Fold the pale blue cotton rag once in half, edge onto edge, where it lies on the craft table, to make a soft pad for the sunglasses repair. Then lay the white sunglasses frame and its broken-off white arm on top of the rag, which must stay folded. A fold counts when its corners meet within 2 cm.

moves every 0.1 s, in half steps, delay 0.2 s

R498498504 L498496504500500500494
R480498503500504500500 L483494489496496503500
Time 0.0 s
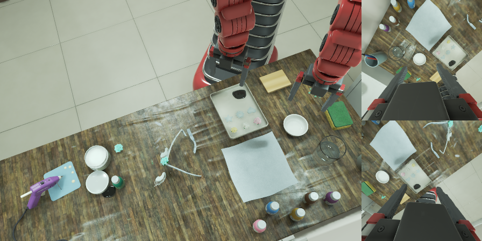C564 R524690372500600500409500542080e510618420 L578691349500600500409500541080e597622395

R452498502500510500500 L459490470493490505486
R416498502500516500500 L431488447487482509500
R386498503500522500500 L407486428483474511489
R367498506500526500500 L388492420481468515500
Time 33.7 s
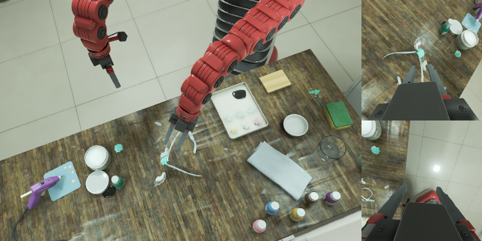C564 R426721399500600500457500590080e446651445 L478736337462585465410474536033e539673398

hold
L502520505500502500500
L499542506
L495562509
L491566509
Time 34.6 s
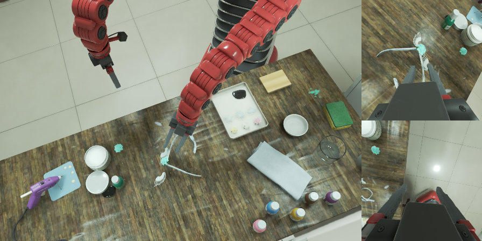C564 R426721399500600500457500590080e446651445 L476747338461585465410474536033e536679398

L499502497499500502496
hold
L502498501500500500496
hold
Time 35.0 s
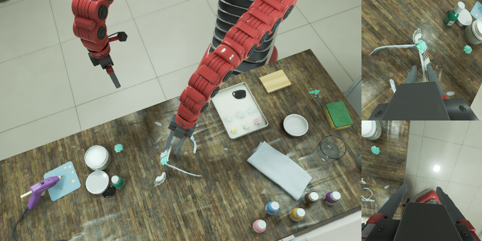C564 R426721399500600500457500590080e446651445 L475750338461585465411474537026e535680398

L503496504500500500496
L503496504
L504496502500500500496
hold
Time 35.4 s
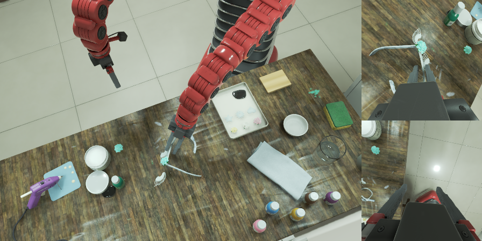C564 R426721399500600500457500590080e446651445 L475750338461585465411474537018e535680398

L503496504500500500496
L503496504
L503496504500500500497
hold
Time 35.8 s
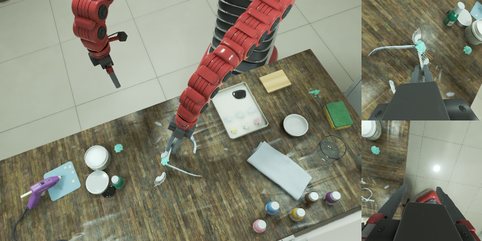C564 R426721399500600500457500590080e446651445 L475750338461585465411474537010e534680398

hold
hold
L503498504499500502497
hold
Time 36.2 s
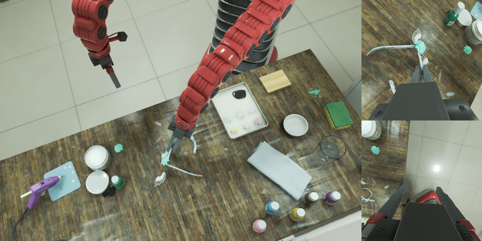C564 R426721399500600500457500590080e446651445 L475750338461586466411474537007e534680398

L505482503
L505454503
L525432499498498499500
L561428495498496499500e560478497
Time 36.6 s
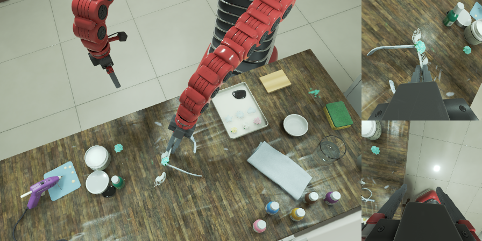C564 R426721399500600500457500590080e446651445 L475750338461585465411474537007e535679398

L598444492501492498500
L625464488502490501500
L639480488502488501500
L642488485502488501500
